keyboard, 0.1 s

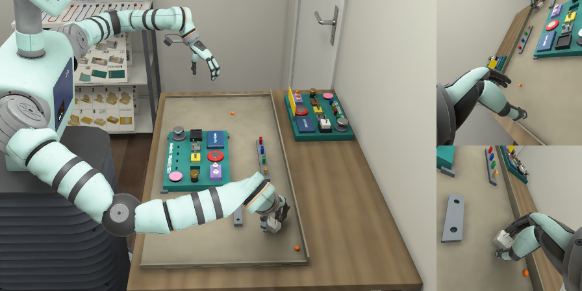R 129 841 817, 0 100 0, 67 0 74, 41, tips 12 13 104, 17 66 105, 3 66 105. L -57 723 1412, 0 100 0, -86 0 51, 65, tips 13 0 104, 18 -78 105, 3 -77 105. Base. Camera 1670, -1 59 81, 100 1 0

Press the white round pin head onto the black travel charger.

R> d1 w1 x1 thumb 0 2 0 index 0 -2 0 middle 0 -1 0
